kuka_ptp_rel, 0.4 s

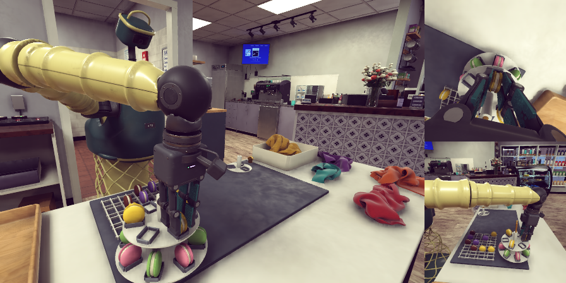R joints 110 38 61 66 114 87 24, 910 -357 944, -11 1 -99, -3 -100 0, 21. Torso joints 556. Camera 1190 -568 1180, -66 71 -24, 73 68 2

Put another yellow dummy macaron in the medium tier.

PTP_REL {A1 0.06, A2 0.01, A3 0.02, A4 0.01, A5 0.05, A6 0.07, A7 -0.01}
GRIP(31.2)
